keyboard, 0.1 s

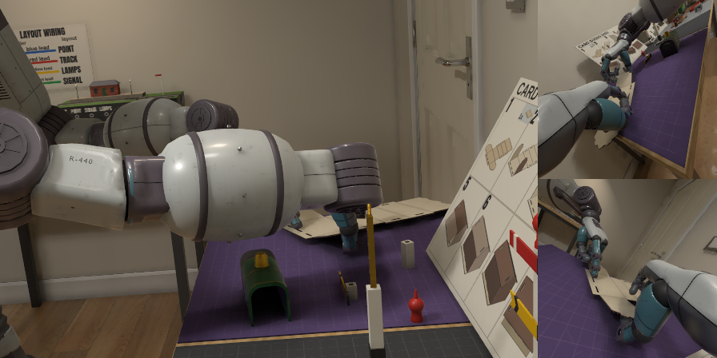R 106 386 1141, 9 88 46, 17 -47 87, 27, tips 24 25 134, 25 91 135, 9 55 93. L -27 415 1295, 19 97 -18, -69 26 67, 0, tips 44 -96 117, 41 -138 149, 8 -50 80. Base. Camera 1212, -2 24 97, 100 9 0

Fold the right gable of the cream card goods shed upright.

L> f1
